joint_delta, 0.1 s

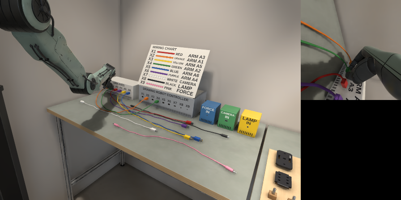R joints -68 40 55 29 -45 -93, 335 781 61, 49 50 -71, -70 72 2, 2, tips 21 41 148, 21 70 150, 8 54 76, -13 52 67. Torso joints 662. Base. Camera 278 -614 493, 24 90 -36, 97 -24 4

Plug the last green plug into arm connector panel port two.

R508518463526514469498t502529488i506469486m500500500r500500501 B500500500
